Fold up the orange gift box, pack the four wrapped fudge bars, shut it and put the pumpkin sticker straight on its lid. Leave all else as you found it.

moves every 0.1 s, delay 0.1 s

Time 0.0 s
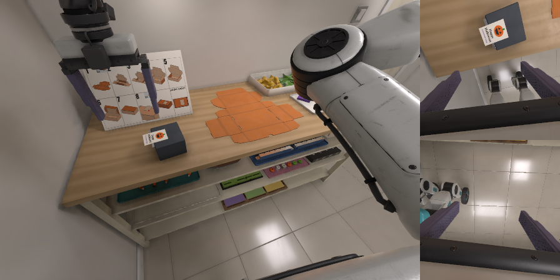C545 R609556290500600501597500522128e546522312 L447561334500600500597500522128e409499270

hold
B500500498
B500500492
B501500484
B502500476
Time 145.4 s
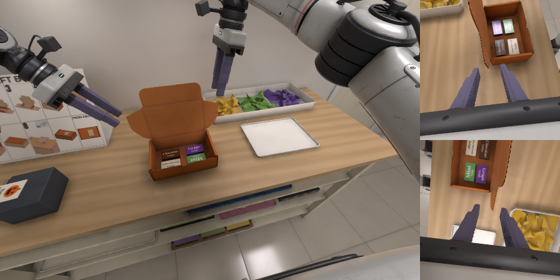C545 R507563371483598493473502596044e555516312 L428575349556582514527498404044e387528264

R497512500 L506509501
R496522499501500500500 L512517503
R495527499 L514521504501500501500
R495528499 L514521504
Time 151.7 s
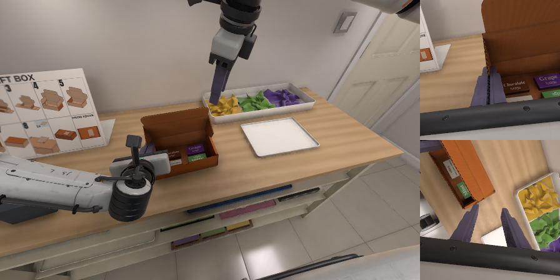C545 R504555351485596524527480594048e585504304 L449595339477542588597501525002e398535274

R453504509504470492500e453501509
R440511504505470493500e445505508
R447515498504477495500e455507504
R475517492503489498500
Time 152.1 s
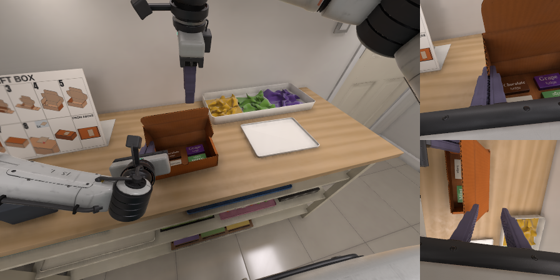C545 R482558353487597522479476595048e562504308 L449595339477542588597501526002e398535274

R498516489
R505514487500500501500
R503514487497500500500
R502517489494500499500
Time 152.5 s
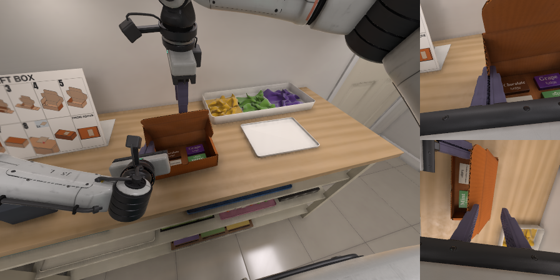C545 R480564348487597522474475593047e559506309 L449595339476542588597501526002e398535274

R502521490492500498500
R502524491492499498500
R501524494492499498500
R500522497492500498500
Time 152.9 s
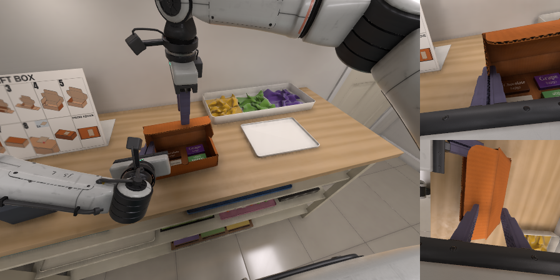C545 R481571345489599512473486595047e559510311 L449595338476541588597501525002e398535274

R499519500493500498500
R499517503493500498500
R499516504494500498487
R500515503497500499500
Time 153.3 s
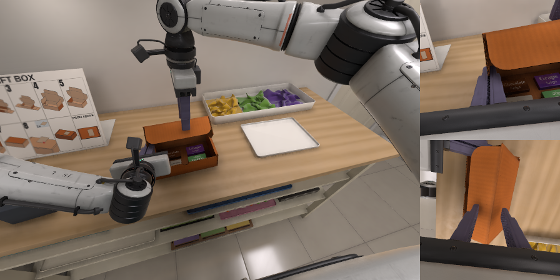C545 R480577345492600500472497596048e554515312 L449595339477541588597501525002e398535274

R500512502499500500500
R500507502500500500500
hold
hold
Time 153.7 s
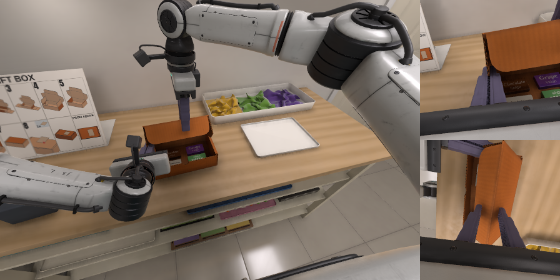C545 R480579345493600498472500596036e552517313 L449595339476542588597501526002e398535274

hold
hold
L500500500500500500518
hold
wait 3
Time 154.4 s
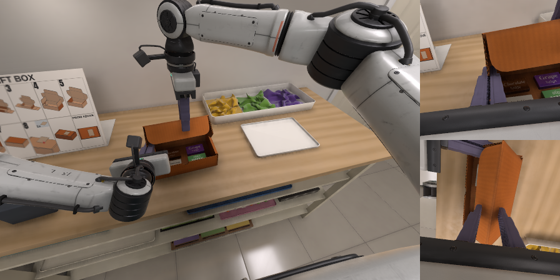C545 R480579345493600498472500596036e552517313 L449595339476542588597501526012e398535274

hold
L502496491499500499500
L507488475498500499500
L507485468491499497500e497487497
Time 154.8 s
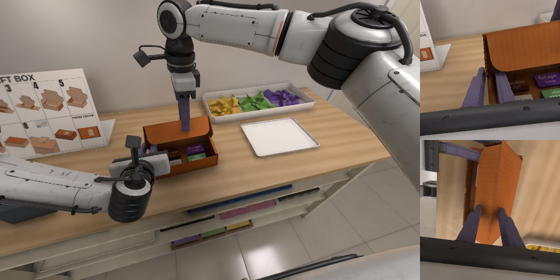C545 R480580345493600498472500596036e552517312 L450594337477543587597500526020e398535274

L506487470478500492500e486475486
L500499477472505487480
L491516486475511481500
L487524495482513480500
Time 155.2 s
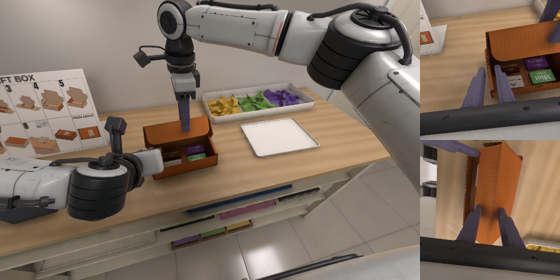C545 R480580345493600498472500596036e552517313 L451590324485567573597496523020e390528267

L494524504491509486500
L501521509496504493500
R500504502 L502519506
R501506501502500501500e505497500 L500515502
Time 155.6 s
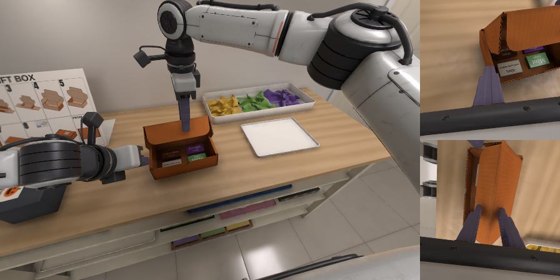C545 R480580345493600498472500596036e552517313 L449600325510579560597479512000e377533251

R501509497507501502500 L499511500
R502513493513501503500
R503517490518501505500
R504520490520502506500
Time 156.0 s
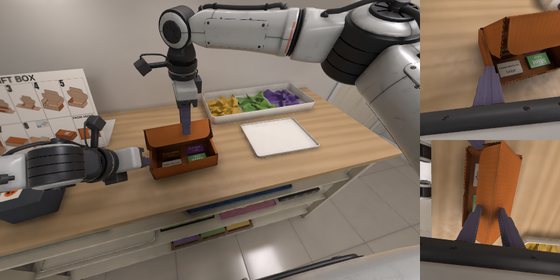C545 R481582344491599510473488595036e558515313 L449602326510578562597478512000e377534251

R504521490520502506500
R504521492520501506500
R503520493518501505500
R502518495515501504500
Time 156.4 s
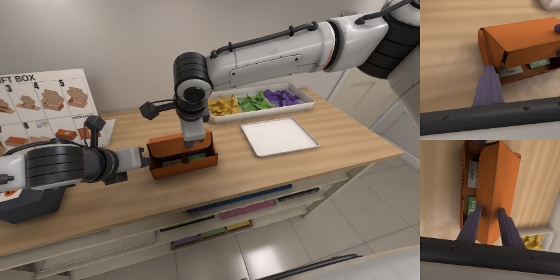C545 R482589339481589541478455587036e568512312 L449601326511578562597478512000e377534251

R501516497513501504500e492504502
R501513496506501502504
R502507493489500496500
R503504490475499492507
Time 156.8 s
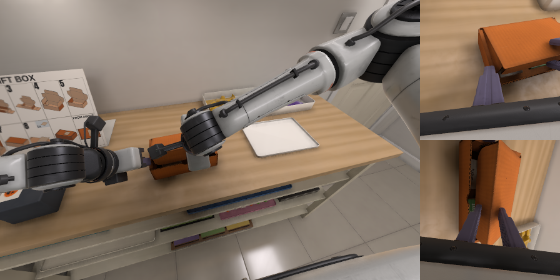C545 R483596336477578558482438576037e566514313 L449602325511578562597478512000e377534251

R502502493470498492500
R501504495470498492500
R501509496472498493500
R500512496476498494500
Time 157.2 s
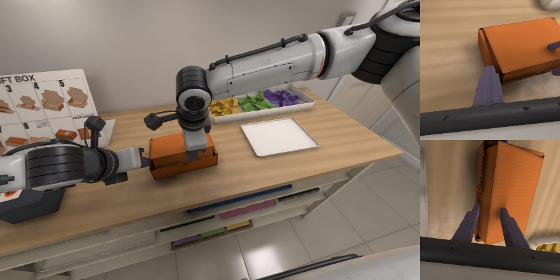C545 R484597333488597522475476594045e566516313 L449602325511578562597478512000e377534251

R499512498482498496500
R499512499488499497500
R500511498493499498500
R501509496
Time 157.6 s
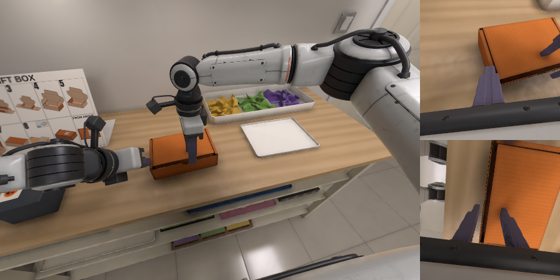C545 R485602331495600493472505596044e559524315 L449602325511578562597478512000e377534251

R502507493499500500500
R502506491
R502506493
hold
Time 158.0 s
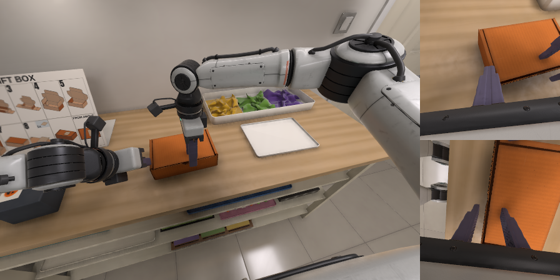C545 R485603330495600492472506596046e560524315 L449602325511578562597477511000e377534251

R501506496
hold
hold
R501501496e500497499 L495493498
R501497497498500500500 L490476497497498501536
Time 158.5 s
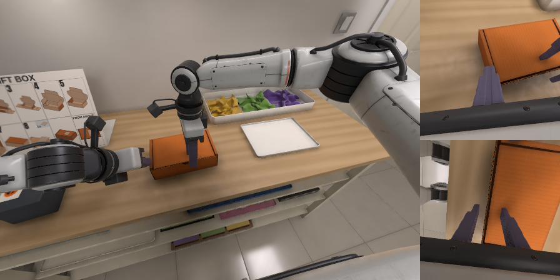C545 R485603329495600492472506596045e561524315 L449601325511578561597478512000e377534251

R500493499500500500500 L481466501497489499500e498479493
R500489499502500500500 L470468503494479496500e498480493
R499489500502500500500 L453473507491472494500e497485490
R500491501501500501500 L438476510490468493500e496489488
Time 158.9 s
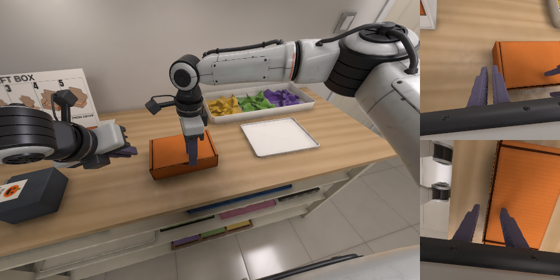C545 R486599328495600494472505596044e561521314 L438588325501583556591475534020e375527247

R500492501502500501500 L433478507490466493500e496490488
R499492501 L436480500491465493500e497492490
R499492500502500500500 L441482494492464492500e498494492
R499493501502500501460 L446484491493464492500e499493494
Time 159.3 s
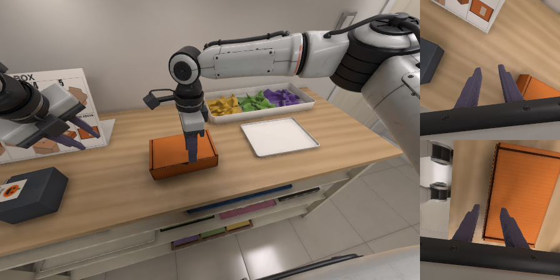C545 R485595329494600496472502596044e562519313 L410578326486591540557474578036e374523242

R500494502501500501460 L449485489493464492500
R501494502501500501460 L451486488493464492500
R501494503500500501500 L455488488494464492500
R501494505500500501472 L459491486495464491500
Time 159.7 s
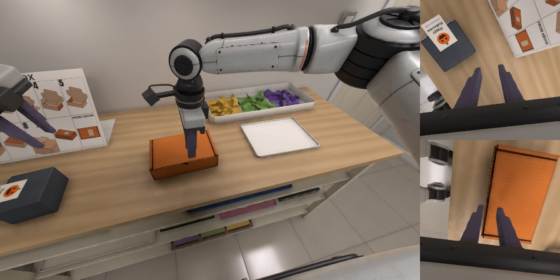C545 R485593329492600498472499596017e563517313 L388571321483596520502480598036e373520239

R501495507499500501500 L463494483495464491500
R501496508499500502500 L466496479495464491500
R502497509 L469497479496464490500e498498494
R503496511500500502500 L472498480496464490500
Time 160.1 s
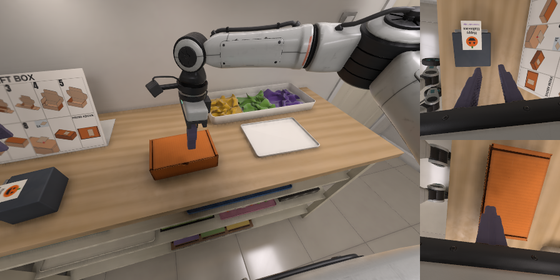C545 R486590332490599497472500596000e565517313 L372569312491600505447491584036e373521238

R503495513 L474500480496465489500
R504496515500500501500 L476504481497465488500
R504496516499500501500 L478507481497465488500
R504495516499500502500 L479508481497465488500
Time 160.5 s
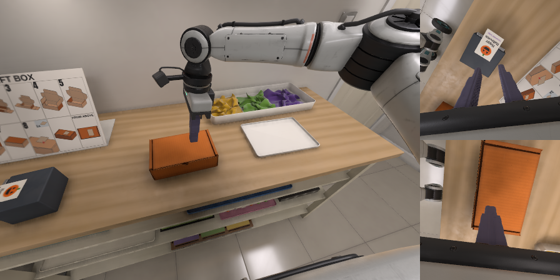C545 R488588339488599497472500596000e566518313 L361569304509600499410509543036e371521235

R504496517 L478510480497465487500
R505497518500501501500 L478512480498466485500
R505498519500500501500 L480515483499466485500e494509484
R505498520500500502500 L485521487499468484500e495510484
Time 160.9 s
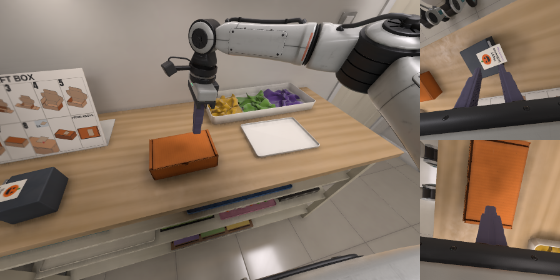C545 R490586346485599495472500596000e566519313 L352574296531595506405531491036e369526230

R506498519 L493537493502481481500
R506499518500500501500 L497548498506494480500
R503500511 L498533500505499487500
R501500504 L500511500
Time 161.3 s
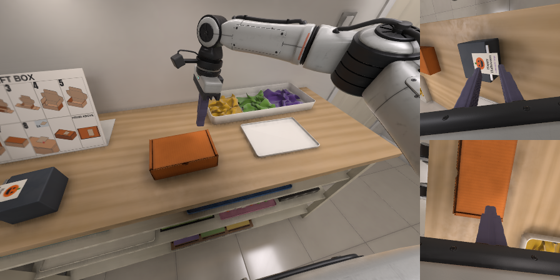C545 R492586354483598495472500596000e565521314 L349590293553583519423556471036e368533229

Re500496499 L501500500500500501500
L500499500
hold
hold
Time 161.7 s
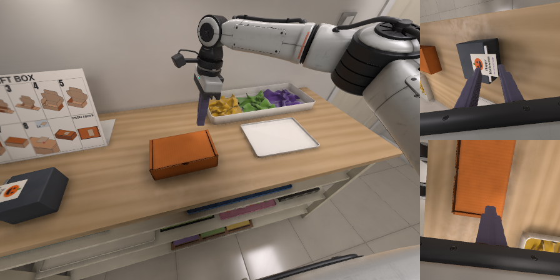C545 R492586355483598495472500596000e565520314 L349591293554582520423557471036e368535230

hold
L501512502501501498500
L501523504501501496500
L502522504501501496500
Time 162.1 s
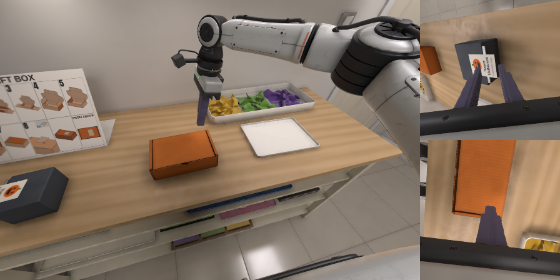C545 R492586355483598495472500596000e564520314 L349594294556581520424559472036e369536232

L504514504502501496500
L507507504501501497500
L509502504501500498500
L508496503
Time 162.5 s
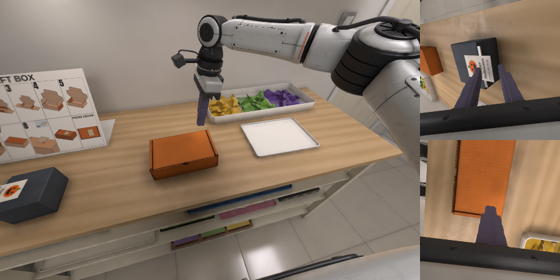C545 R492586355483598495472500596000e565520314 L352600296560577520427564475036e371541238

L504492502
hold
hold
L500500500500500500464
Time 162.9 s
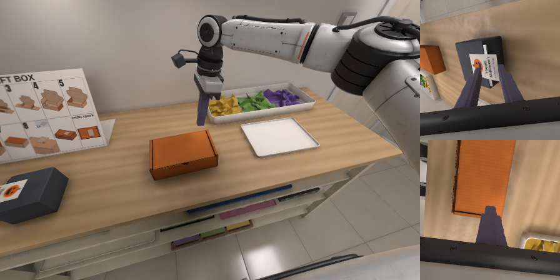C545 R492586355483598495472500596000e565520314 L353597296560577521428564475036e370540234

hold
hold
hold
L500500500
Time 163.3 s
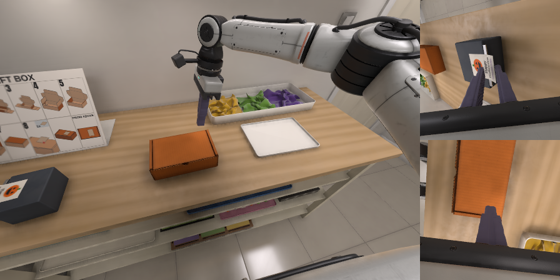C545 R492586355483598495472500596000e565520314 L353597296561577521428564475011e370540234

hold
R499501500
hold
hold
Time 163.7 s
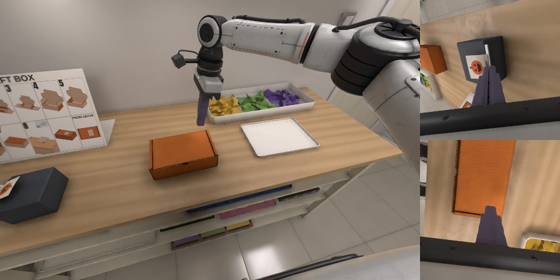C545 R492586355483598495472500596000e564520314 L353597296561576522428565475000e370540235

hold
L498496499
L498487499
L497475500499500502500
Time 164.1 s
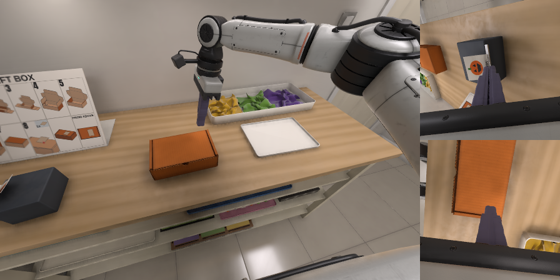C545 R492586355483598495472500596000e565520314 L353595296561577521428564474000e370540234

L495468499499500503500
L494466498498502505500
L496467498498506507500
L506474504498517510500
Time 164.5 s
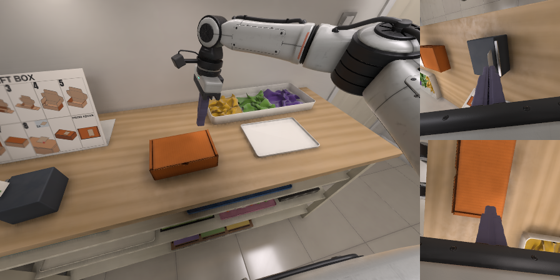C545 R492586355483598495472500596000e565520314 L351581295556581519423559475000e370534235

L517481510497529514500e513478527
L527486517496535516500
L532487520496535515500
L530489518496535514500
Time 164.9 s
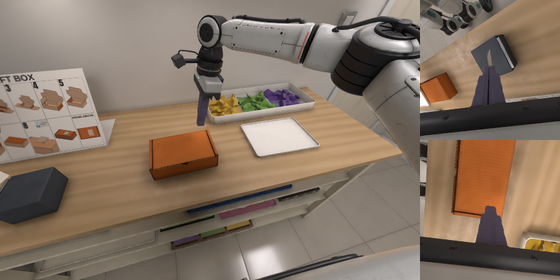C545 R492586355483598495472500596000e564520314 L359573301540591493409541510000e374525244

L526491516496535514500
L523491516496536514500e518482520
L520491517496536513500e520480519
L519493517496535512500e519482517
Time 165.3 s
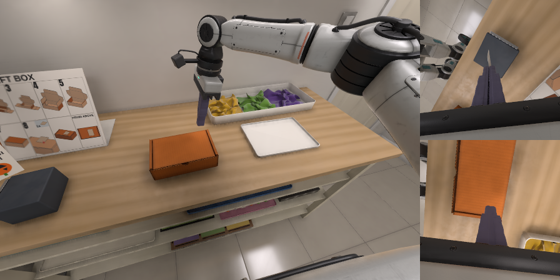C545 R492586355483599495472500596000e565520314 L371569308509596473421523557000e382518254

L519496517496535512500e516487514
L519497518495535512500e518488516
L520497520494535512500
L521497522493535512500
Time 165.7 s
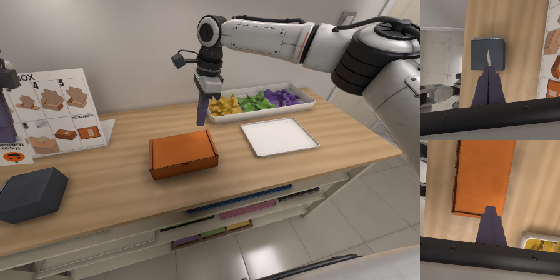C545 R492586355483599495472500596000e565520314 L379567316474592470459518589000e390511261

L522498523493535512500
L524500522493535512500
L526500522492535512500e518492510
L529502523492535513500e521491511
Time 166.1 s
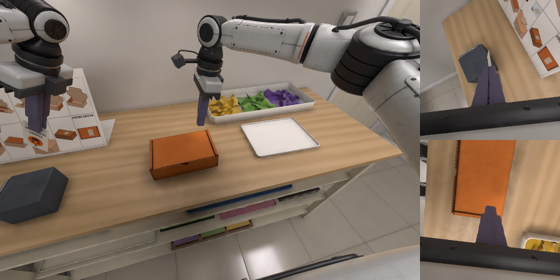C545 R492586355483599495472500596000e565520314 L389566326444581483508525596000e398508267

L533504523492534513500
L536505523491534513500
L539505523491534514500
L542507519491534514500
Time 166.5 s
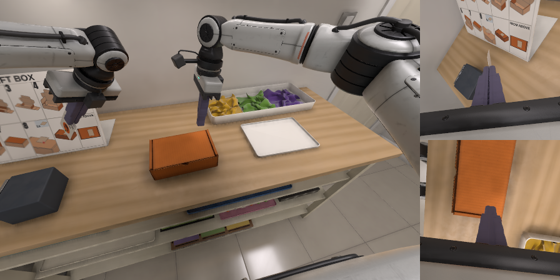C545 R492586355483599495472500596000e565520314 L403567336426566509548544576000e408506273

L546509515491533515500e525496510
L550510513491533516500e529496510
L553511512491533516500e530498510
L554513511491533516500e527504510
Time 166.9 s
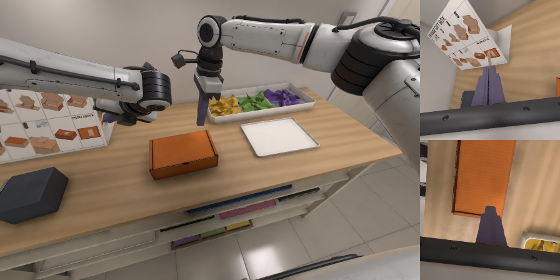C545 R492586355483598495472500596000e564520314 L425571344424551540564567537000e419505278

L555514510491532517500
L555516506492532517500
L556517501493532517500
L558518493493531518500e533501504
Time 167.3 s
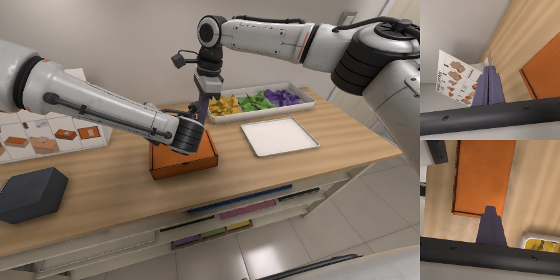C545 R492586355483598495472500596000e564520314 L450578347440539569552585497000e432506282

L560519485494531518500e534502503
L561520480494531518500e522514506
L556520478494528516500e513521507
L534513486496517509500e507514504
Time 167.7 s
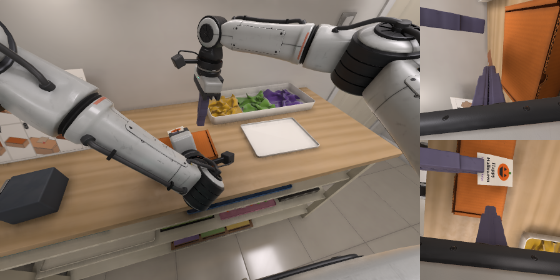C545 R492586355483598495472500596000e564520314 L477587341468534588518594470000e445510284

L511504496499506503500e501504501
hold
hold
hold
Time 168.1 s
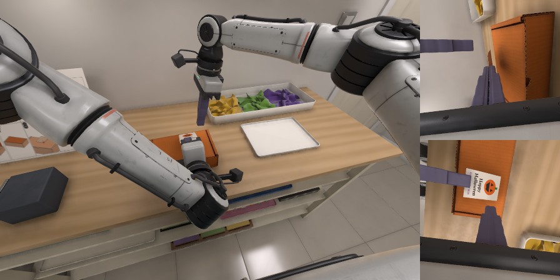C545 R492586355483598495472500596000e565520314 L483588338475534591509594467000e447513285

hold
L499499500
hold
hold
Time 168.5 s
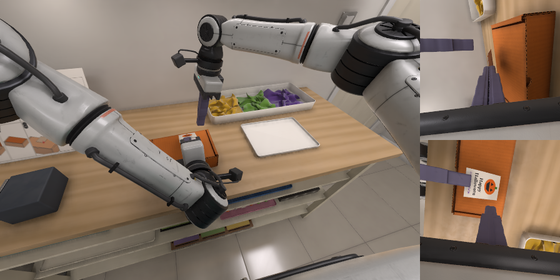C545 R492585355483598495472500596000e565520314 L482588338475534590510594467000e447513285

hold
R478519495502500494500 L498507499
R459537491503501489500 L496515497e497517505
R465539492503501489500 L496518497501500500500e495524507
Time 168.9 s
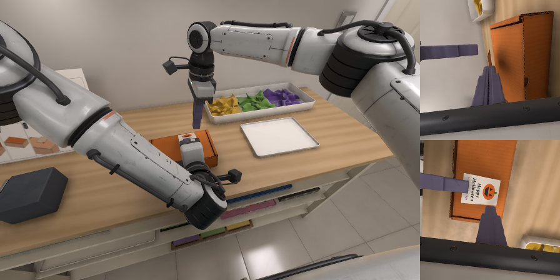C545 R485591353489599497472500596000e559521314 L482590338475534590509594467000e446514285

R483530496503500492500 L499516497502500501500e499522506
R495521499502500496500 L502513496502500501500e502519504
R498515499 L501509497502500501514e503515502
R499509500 L500504499501500500509e500507501
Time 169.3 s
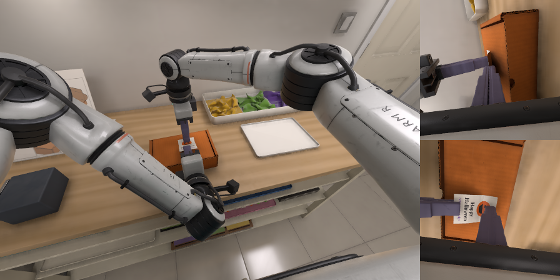C545 R479603352499600500473500596000e543527313 L481597337474532591509595470000e446524288

L500499500
hold
L500500499
L503500490
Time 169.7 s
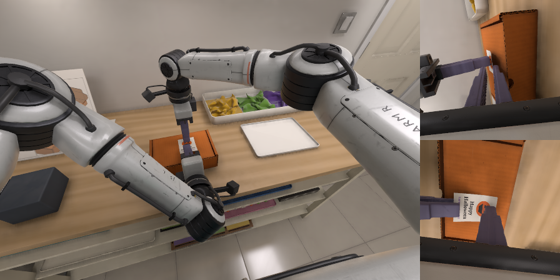C545 R479603352499600501473499596000e543527313 L481597337474531592509595470014e446525289

L506499484499500500486
L504494494494500499500
L501490510490500497500
L496494522493500498500
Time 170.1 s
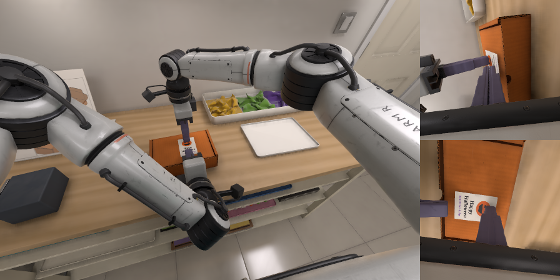C545 R479603352499600501473499596000e543527313 L483595333475537590510593465000e446524288

L493502528
L492510526
L493514520e498506501
L496514512e501505501
